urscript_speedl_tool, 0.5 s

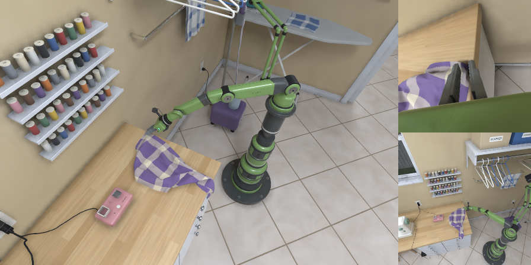R -230 1095 853, -76 65 -11, 12 29 95, 19. Camera 1866, 5 78 62, 100 -6 0

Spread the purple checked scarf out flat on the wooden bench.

speedl(in_tool([0.005, -0.011, -0.019, -0.03, -0.06, 0.00]), a=5)
rq_move(80)
